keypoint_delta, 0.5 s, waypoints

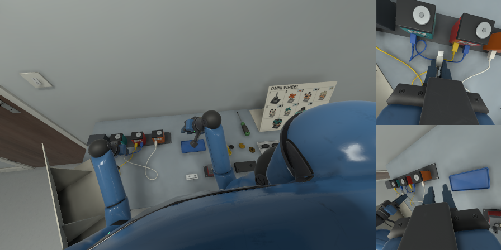R -11 605 364, -45 85 29, 89 46 3, 23. L -352 703 288, -3 95 32, 99 -1 11, 14. Base. Head -22 56. Camera 1581, 0 83 55, 100 0 0

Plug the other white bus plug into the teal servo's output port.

R498500501502501500502500499 L457542513482499502510498506 B500500500
